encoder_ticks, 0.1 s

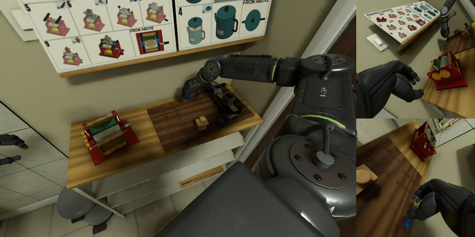R joints 85 81 -102 95 98 -42 -58, 503 -437 118, 21 -32 -92, 52 84 -17, 24, tips 13 21 105, 18 58 106, 3 58 106, -11 58 102, -23 60 92. L joints 75 62 -86 95 133 -30 -59, 568 183 200, 23 -39 -89, -45 77 -45, 20, tips 12 -23 104, 18 -56 105, 3 -55 105, -10 -56 102, -23 -58 92. Torso joints 741. Base. Head -38 50. Camera 114 -48 607, 51 -40 -76, -62 -79 0
3019,2968,884,3128,3166,1575,1384,24,13,21,105,18,58,106,3,58,106,-11,58,102,-23,60,92,2904,2751,1072,3128,3566,1704,1373,20,12,-23,104,18,-56,105,3,-55,105,-10,-56,102,-23,-58,92,741,0,0,2048,1615,2614

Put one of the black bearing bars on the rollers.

2968,3000,910,2996,3392,1517,1016,24,13,20,105,18,58,105,3,58,106,-11,58,102,-23,59,92,2904,2751,1071,3127,3566,1703,1374,20,12,-23,104,18,-56,105,3,-55,105,-10,-57,102,-23,-59,92,741,0,0,2048,1617,2613
